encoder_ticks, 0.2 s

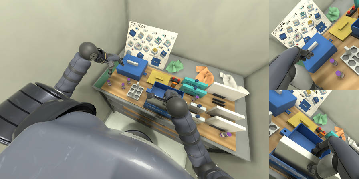R joints 14 11 -50 131 -10 -105 45, 385 -28 164, 1 1 -100, 100 6 1, 13, tips 15 31 124, 24 59 125, 6 59 125, -10 42 56, -22 42 51. L joints -2 43 11 134 45 -90 13, 421 318 225, 0 0 -100, -98 17 0, 96, tips 15 12 123, 21 -106 124, 4 -106 125, -13 -107 122, -28 -104 102. Torso joints 810. Base. Camera 110 30 684, 44 23 -87, 45 -89 0
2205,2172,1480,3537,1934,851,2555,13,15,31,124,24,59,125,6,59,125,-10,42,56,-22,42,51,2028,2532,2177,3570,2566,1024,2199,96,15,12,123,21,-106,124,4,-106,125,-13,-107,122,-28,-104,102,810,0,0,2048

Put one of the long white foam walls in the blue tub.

2181,2165,1480,3517,1926,849,2576,0,17,48,118,23,50,122,6,51,122,-11,41,57,-22,42,51,2030,2532,2175,3569,2565,1023,2200,96,15,12,123,21,-106,124,4,-106,125,-13,-107,122,-28,-104,102,810,0,0,2048
